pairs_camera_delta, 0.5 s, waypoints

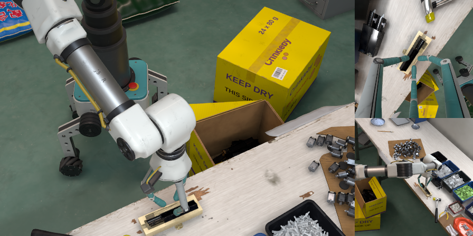R -13 196 1034, 1 66 75, -46 -66 59, 27, tips 0 -22 200, 16 10 200, -16 10 200. Base. Camera 1700, 0 -65 -76

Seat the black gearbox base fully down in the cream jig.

position x=+7 y=+12 z=+2 rotation rx=+1.0 ry=+0.4 rz=+0.6 grip=-1 thumb thumb_x=+0 thumb_y=+2 thumb_z=+0 index index_x=+0 index_y=+0 index_z=+0 middle middle_x=+0 middle_y=+0 middle_z=+0 | base forward=+0 left=+0 turn_left=+0.0
